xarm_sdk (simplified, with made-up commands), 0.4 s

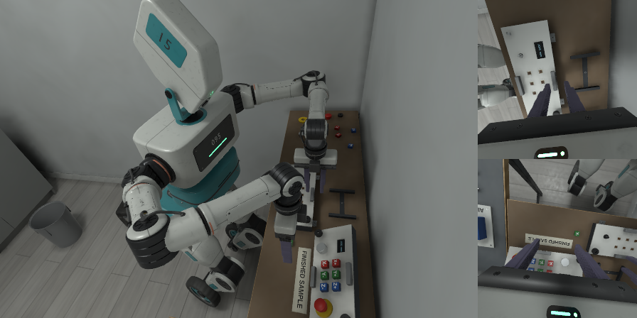R 458 -135 142, 0 -1 -100, -30 95 -1, 92. L 429 129 84, 1 0 -100, 95 31 1, 36. Base. Camera 664 -516 868, -48 57 -67, 84 53 -16
right.set_servo_cartesian([458.0, -134.8, 142.4, -179.7, -0.2, -162.3])
right.set_gripper_position(609)
left.set_servo_cartesian([429.5, 128.7, 84.3, 179.6, 0.3, 108.0])
left.set_gripper_position(238)
base.move(0.0, 0.0, 0.0)

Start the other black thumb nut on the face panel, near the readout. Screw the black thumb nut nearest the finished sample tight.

right.set_servo_cartesian([447.0, -15.4, 111.2, -180.2, 0.0, -142.6])
right.set_gripper_position(240)
left.set_servo_cartesian([411.0, 251.9, 87.7, 179.9, 0.0, 108.0])
